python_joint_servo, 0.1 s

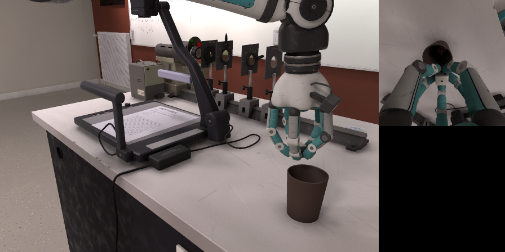R joints 86 79 26 0 71 -131, 116 -773 133, 0 -7 -100, 71 70 -5, 22, tips 0 -17 146, 16 -6 146, 10 15 146, -13 17 147, -18 -6 146. Torso joints 871. Camera -420 -603 379, 94 6 -35, 6 -100 -2
arm.servo_j([1.498, 1.372, 0.453, -0.001, 1.242, -2.281])
arm.gripper.move(0.022)
arm.move_thumb(0.000, -0.017, 0.146)
arm.move_index(0.016, -0.006, 0.146)
arm.move_middle(0.010, 0.015, 0.146)
arm.move_ring(-0.013, 0.017, 0.147)
arm.move_little(-0.018, -0.006, 0.146)
torso.move(0.871)

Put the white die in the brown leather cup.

arm.gripper.move(0.007)
arm.move_thumb(-0.001, -0.005, 0.139)
arm.move_index(0.002, 0.006, 0.136)
arm.move_middle(-0.005, -0.002, 0.133)
arm.move_ring(0.003, -0.004, 0.131)
arm.move_little(0.003, 0.004, 0.131)
